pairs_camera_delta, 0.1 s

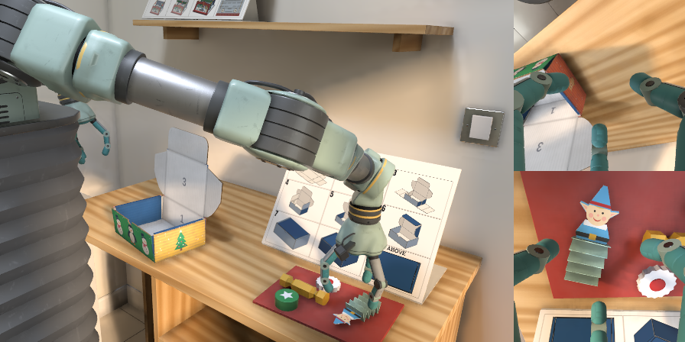R 196 231 865, -3 95 31, -41 -29 87, 87, tips 0 -51 147, 45 26 147, -45 25 147. L -471 -46 1229, 22 94 27, -74 -3 67, 66, tips 0 41 147, 36 -20 147, -35 -20 147. Base. Camera 540, 3 -95 -31

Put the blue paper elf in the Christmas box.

R: position x=+0 y=+6 z=+2 rotation rx=+0.2 ry=-6.7 rz=-2.1 grip=+1 thumb thumb_x=+0 thumb_y=+0 thumb_z=+0 index index_x=+0 index_y=+0 index_z=+0 middle middle_x=+0 middle_y=+0 middle_z=+0 | L: position x=+0 y=+0 z=+0 grip=+1 thumb thumb_x=+0 thumb_y=+0 thumb_z=+0 index index_x=+0 index_y=+0 index_z=+0 middle middle_x=+0 middle_y=+0 middle_z=+0 | base forward=+0 left=+0 turn_left=+0.0
